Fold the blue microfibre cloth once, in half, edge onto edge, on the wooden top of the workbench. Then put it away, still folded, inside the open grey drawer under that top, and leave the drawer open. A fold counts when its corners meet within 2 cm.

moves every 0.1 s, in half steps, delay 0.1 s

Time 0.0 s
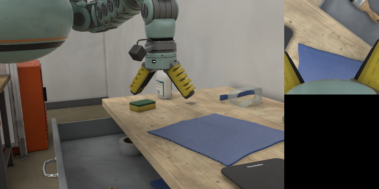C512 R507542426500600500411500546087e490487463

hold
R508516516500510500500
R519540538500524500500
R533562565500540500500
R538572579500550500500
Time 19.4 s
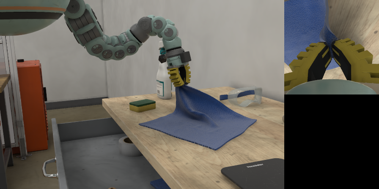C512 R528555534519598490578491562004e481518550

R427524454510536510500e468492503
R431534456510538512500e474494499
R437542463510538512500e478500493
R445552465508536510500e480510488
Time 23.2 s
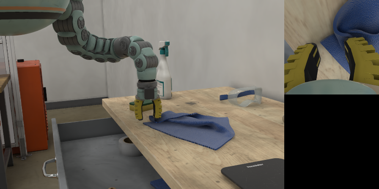C512 R502575515501600499599500512037e472523544

R570424510480476492500e535460523
R590424510472470489500e541456527
R602430512470468487500e548460521
R606440512472468489500
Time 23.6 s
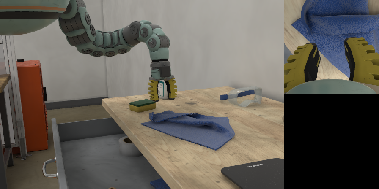C512 R519560518509598483595497530037e480515548

R610448513474470489500
R616456513476474489500
R618464517478474487500
R620472515480474488500
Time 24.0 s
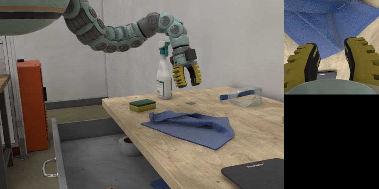C512 R542551521520593469587498549037e492511546

R616478513480476490500e573480464
R604484510484482492500e573476466
R588488510488486492500e563468473
R552496507e536480487
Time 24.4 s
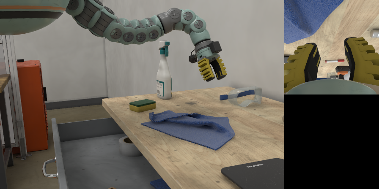C512 R563547523529587460580501560037e507505539

hold
R502502504
hold
hold
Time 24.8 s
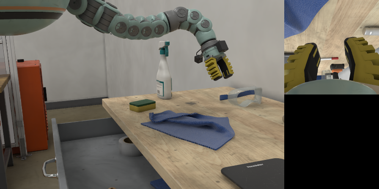C512 R566547523531587460579500562037e509504538

R500508500e498510500
R500522500500498500500e498522500
R498538498e498536498
R500548498e500544498
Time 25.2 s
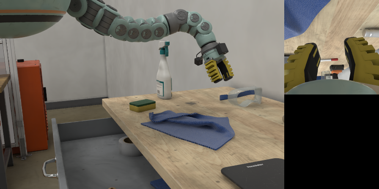C512 R566551523531587461578500562037e509508538

R500554498e500548498
R500548502e500544500
R500542500e500542500
R500540500e500542500
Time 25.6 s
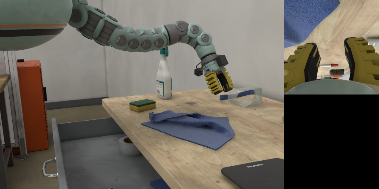C512 R566561523531587461578500562037e509518538

R500542500e500544500
R500546500e500546500
R500546500e500546500
R500544500e500546502
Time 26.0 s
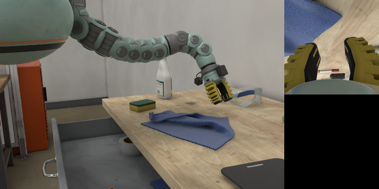C512 R566571523531587461578500562037e509527538

R500536500e500540502
R500522500e500530502
Re500516502
hold
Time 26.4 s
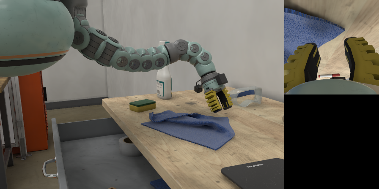C512 R565576523531587461578500562037e509533538

hold
hold
hold
R506518488
R513534476
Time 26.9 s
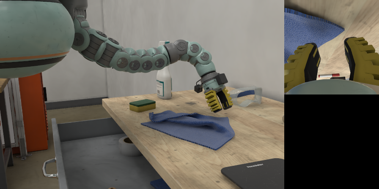C512 R566576523531587461578500562037e509533538

R511542474
R504536488
R502522496
R500510500
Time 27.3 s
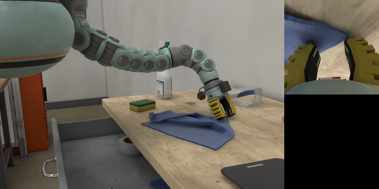C512 R568583519531586460578500562038e511534534

hold
hold
R498508500502500500490
R498508500502500500490
R498506500500500500490
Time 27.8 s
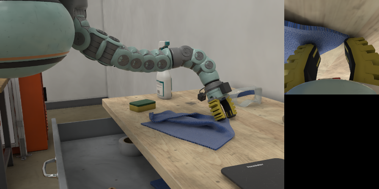C512 R568583519531587461578500562037e511534534

R498506500500500500500
R498508502502500500490
R498508502502500500490
R498508502500500500490
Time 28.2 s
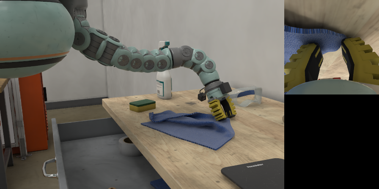C512 R568583519531587461579500562030e511534534

R498508502500500500490
hold
R498506502502500500490
R496506502502500500490
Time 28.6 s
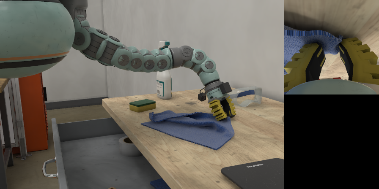C512 R568583519531586460579500562022e511534534

R498508502502500500490
R498508502500500500493
R498506502500498500494
hold
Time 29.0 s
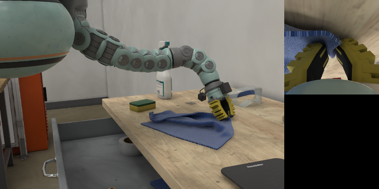C512 R568583519531586460579500562007e511535534

hold
hold
hold
R498508502502500500490
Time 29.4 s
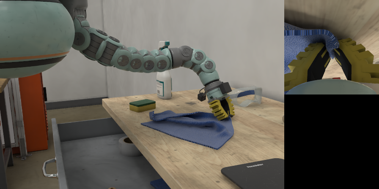C512 R568583519531586461578500562007e511535534

hold
hold
hold
R496490496500494502500
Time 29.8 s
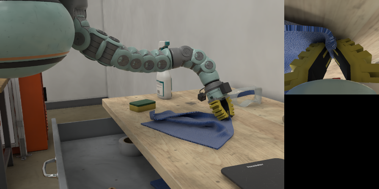C512 R568583519531586461578500562002e511535534

R494460484502482506500
R491436464504472508500e489482472
R489428444506466510500e489472456
R482436426506466512500
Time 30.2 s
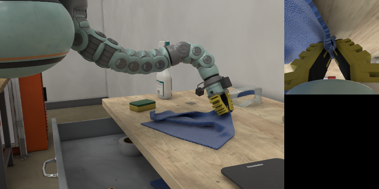C512 R567574514533588467569501572002e508532530

R478448413506466512500
R472462403506466512500
R472474399506466510500
R470490397506466510500
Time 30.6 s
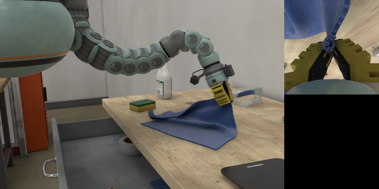C512 R562564497533592479549502587002e507528515

R470504395504466510500
R470520399504466512500
R472532407506466510500
R476540419506468508500
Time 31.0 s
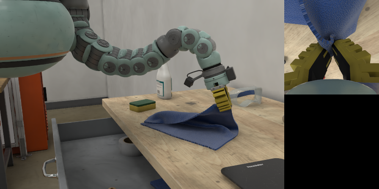C512 R556566477530595489527502596002e504527495

R481544438506470508500e482486418
R487536464506478506500e485484442
R492516482502490502500
R498504498
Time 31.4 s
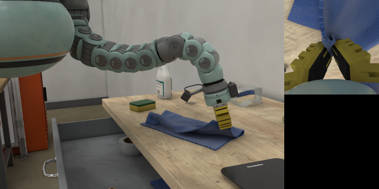C512 R553574465525597498509500600002e502525483

hold
hold
hold
hold
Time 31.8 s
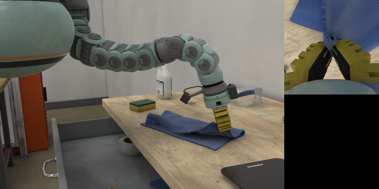C512 R553574465526597498509500600002e501525483

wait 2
R494508486
R487514470
R481518460
R481518464
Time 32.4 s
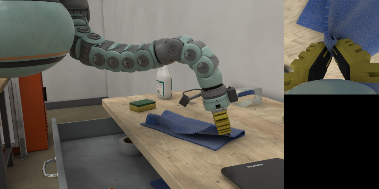C512 R551576460526597497509500600002e500526480

R488512480
hold
R500500500
hold
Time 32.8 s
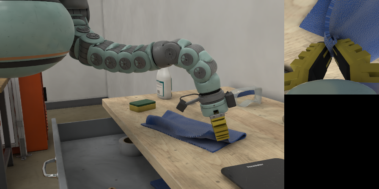C512 R549577458526597498509500600002e499527478

hold
hold
R500488498
R496478498
R492474494
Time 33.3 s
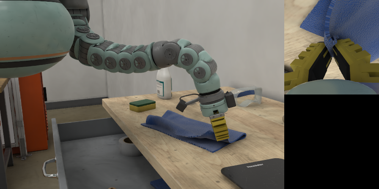C512 R549576457526597498509500600002e499526478

R486480492e496506502
R482486486e494510498
R480494488
R488498490
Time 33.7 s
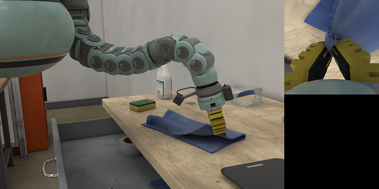C512 R546572455526596498509500600002e497528478

hold
R500500500
hold
hold
hold
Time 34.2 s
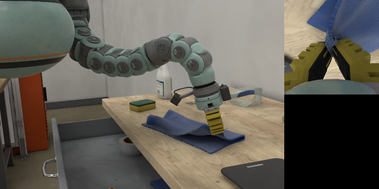C512 R545572454526597498509500600002e497528477

R500502500
R498510496
R496520490
R494526488
R494528488
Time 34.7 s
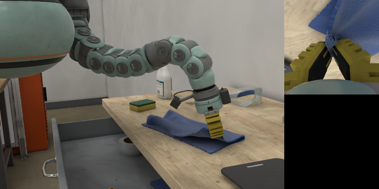C512 R544575453526597498509500600002e497529476

R494528488
R494524488500500500536
R496516492
hold
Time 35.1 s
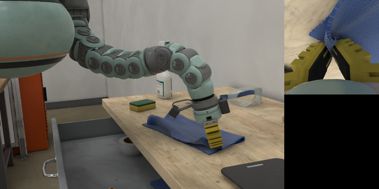C512 R543580451525597498509500600007e496530475

hold
hold
hold
hold
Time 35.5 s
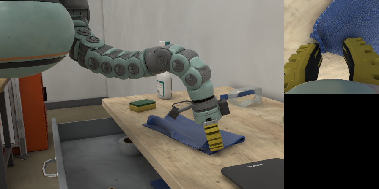C512 R543580451526597498509500600038e496531475

hold
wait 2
R500496500
R500486500e500484500
R500472500e500470500
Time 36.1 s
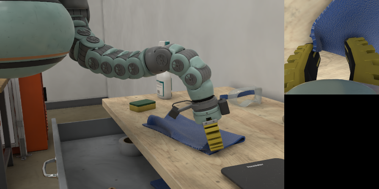C512 R543579451526597498509500600038e496530475

R502458500e500456500
R500448500e500452500
R500442500e500450500
R500452500e500456500
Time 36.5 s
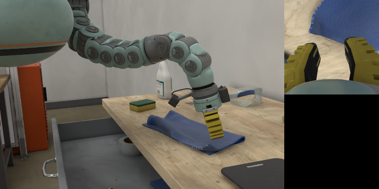C512 R543569451526597498509500600038e496520475

R500460500e500460500
R500464500e500462500
R502462500e500462500
R500466500e500466500
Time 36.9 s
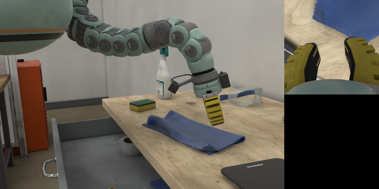C512 R543561451526597498509500600038e496512475

R500466500e500466502
R500464502e500462502
R500458500e500458500
R498460498e498458500
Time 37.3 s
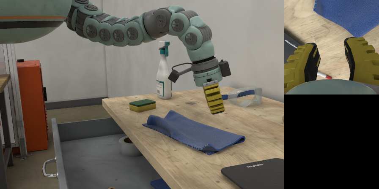C512 R543553451526597498509500600038e496505475

R500470500e498460500
R500484500e498474500
hold
hold
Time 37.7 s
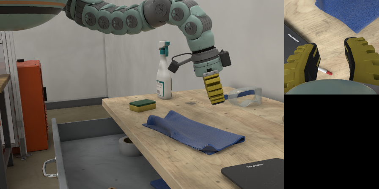C512 R543549451526597498509500600038e495499475

hold
hold
R491504528500510502503
R481510554502518504500
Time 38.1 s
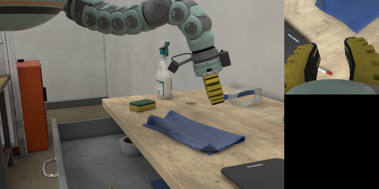C512 R543549452525597497511500599038e495501477

R472518583504528506508
R466522597506536510500
R461526615508542512505e497534628
R455530619508546512500e495514642
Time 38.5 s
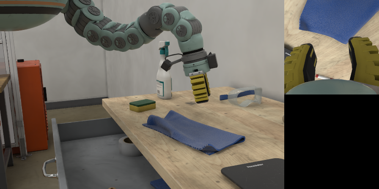C512 R536553471519598496534497594054e494511497

R453530621508548512504e491496642
R453534623508548514500e483496632
R455532615506546514500e477502612
R453536617506544512500e468512603
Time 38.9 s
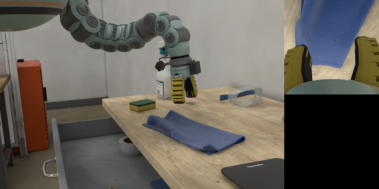C512 R527559495510599496563497577059e491511524

R455540617506540510500e460522593
R457542615506536510500e458522581
R462540603506532510500e456524565
R466536591506528508500
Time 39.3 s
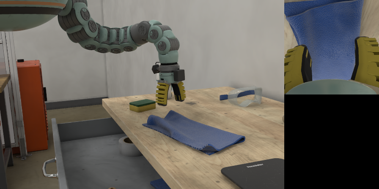C512 R518568518502600499581499558059e483516541

R477526561504522504500
R487514530
R498502506
hold
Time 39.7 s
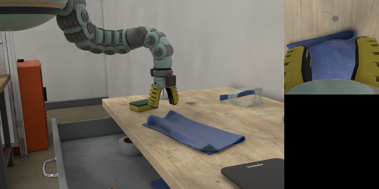C512 R514571526500600500587500550059e479517546

hold
R500500500
R498500498
R484500484
R471498467
R461498459
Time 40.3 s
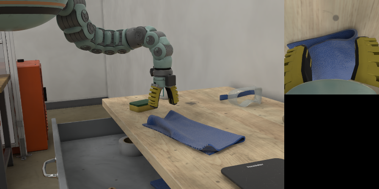C512 R513571524500600501587499550059e477518545

R461498461
R459498461498500502500
R463498463
R477498475
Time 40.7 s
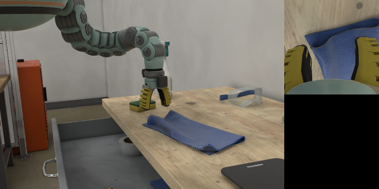C512 R504571516500600500587500550059e474520543

R492500490
hold
hold
R504510492
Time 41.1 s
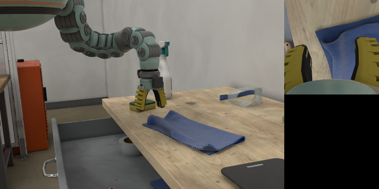C512 R503571514500600500587500550059e473520542

R506522486
R506530484
R506528488
R504526490
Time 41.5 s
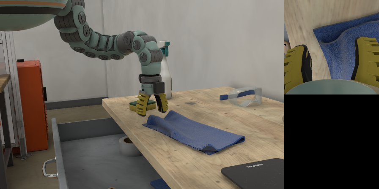C512 R504576511500600500587500550059e474523539

R502522492500500500460
R502514498500500500460
R502504500500500498460
R504500502
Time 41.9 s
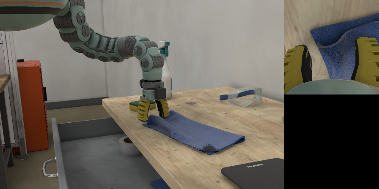C512 R505579510500600500587500550055e475524538

R504500502500500500460
R506500502500500500460
R504500502500500500461
R506500504
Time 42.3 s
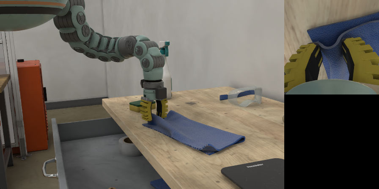C512 R505579511500600500587500550022e475524538

R506500504
R506498504
R504500502
hold
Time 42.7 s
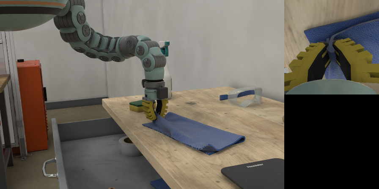C512 R507579511500600500587500550003e476524538

hold
hold
hold
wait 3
R502484504e506488506
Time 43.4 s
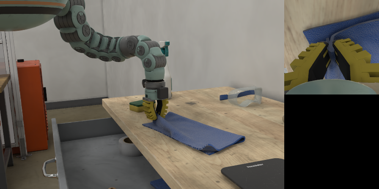C512 R507579511500600500587500550003e476524538

R502468506e508480510
R502460510e508478512
R500466510
R500480508
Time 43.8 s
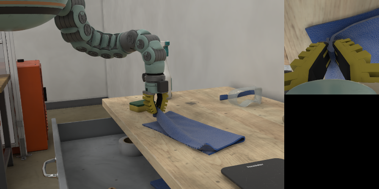C512 R507572513501600500587500550003e476520541

hold
R500500500
hold
hold
hold
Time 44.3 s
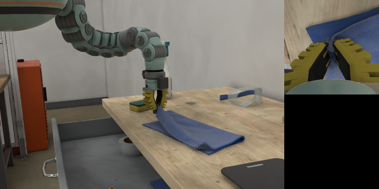C512 R507571514500600500587500550003e477519541

R506498502
R512498502
R518496502
R516496502
R516496504
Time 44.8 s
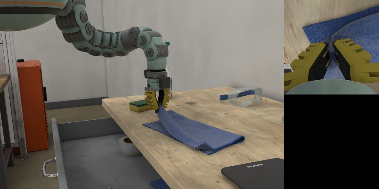C512 R510571514500600500587500550003e479519541

R516496504
R512498502
hold
hold
